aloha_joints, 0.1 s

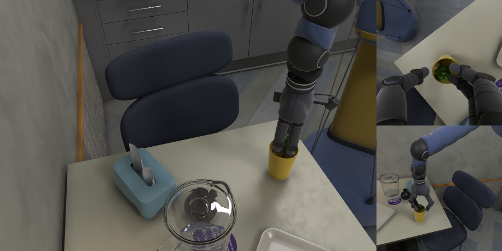R joints -63 144 52 111 -65 17 152, 704 -229 122, -9 -1 -100, 99 14 -9, 45, tips 0 -35 176, 15 33 178, -15 33 178. Torso joints 613. Camera 1302 -130 716, -60 -40 -69, -52 86 -5
[-1.100, 2.512, 0.909, 1.931, -1.140, 0.298, 2.649, 0.30, 0.000, -0.035, 0.176, 0.015, 0.033, 0.178, -0.015, 0.033, 0.178, 0.613]

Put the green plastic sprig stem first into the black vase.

[-1.101, 2.513, 0.909, 1.927, -1.139, 0.299, 2.647, 0.24, 0.000, -0.031, 0.176, 0.015, 0.028, 0.178, -0.015, 0.027, 0.178, 0.613]
